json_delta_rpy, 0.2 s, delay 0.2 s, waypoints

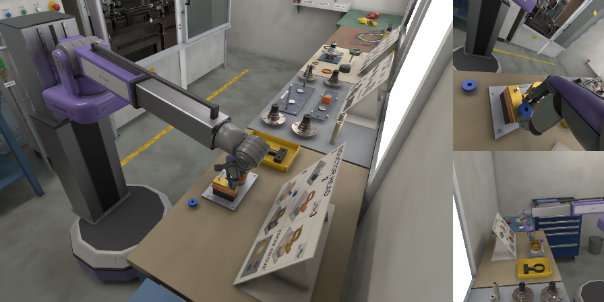R 727 -37 956, 3 -1 -100, -69 72 -3, 23, tips 15 28 123, 25 66 123, 7 66 124, -8 31 78, -18 32 70. Camera 1012 -617 1594, -37 69 -62, 86 50 4

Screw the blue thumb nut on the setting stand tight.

{"arm": {"position": {"x": 0.4, "y": -0.4, "z": -0.2}, "rotation": {"roll": 0.1, "pitch": 0.2, "yaw": -6.6}, "grip": 0.09, "thumb": {"thumb_x": 1.5, "thumb_y": 9.9, "thumb_z": -4.7}, "index": {"index_x": -1.7, "index_y": -3.7, "index_z": -1.5}, "middle": {"middle_x": -0.5, "middle_y": -7.3, "middle_z": -3.1}, "ring": {"ring_x": 0.0, "ring_y": -1.0, "ring_z": -3.0}, "little": {"little_x": 0.5, "little_y": -0.5, "little_z": -2.5}}}
